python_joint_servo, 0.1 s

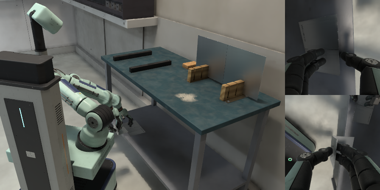R joints -78 87 -76 147 84 57 -42, 387 -184 428, 17 -17 -97, 69 -68 24, 0, tips 0 -9 176, 15 10 177, -15 9 177. L joints -6 90 29 65 117 -43 -151, 682 -162 260, 20 -24 -95, -62 72 -32, 42, tips 0 34 175, 15 -31 178, -15 -30 178. Torso joints 120. Camera -994 -728 1451, 86 22 -45, 25 -97 1
right.servo_j([-1.357, 1.521, -1.331, 2.562, 1.466, 0.993, -0.728])
right.gripper.move(0.000)
right.move_thumb(0.000, -0.009, 0.176)
right.move_index(0.015, 0.010, 0.177)
right.move_middle(-0.015, 0.009, 0.177)
left.servo_j([-0.113, 1.573, 0.507, 1.126, 2.048, -0.749, -2.642])
left.gripper.move(0.042)
left.move_thumb(0.000, 0.034, 0.175)
left.move_index(0.015, -0.031, 0.178)
left.move_middle(-0.015, -0.030, 0.178)
torso.move(0.120)

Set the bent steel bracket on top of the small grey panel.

right.servo_j([-1.359, 1.522, -1.331, 2.562, 1.467, 0.993, -0.727])
right.move_thumb(0.000, 0.011, 0.166)
right.move_index(0.015, -0.006, 0.171)
right.move_middle(-0.015, -0.009, 0.168)
left.servo_j([-0.116, 1.571, 0.508, 1.125, 2.054, -0.759, -2.639])
left.gripper.move(0.059)
left.move_thumb(0.000, 0.044, 0.177)
left.move_index(0.015, -0.040, 0.179)
left.move_middle(-0.015, -0.040, 0.179)
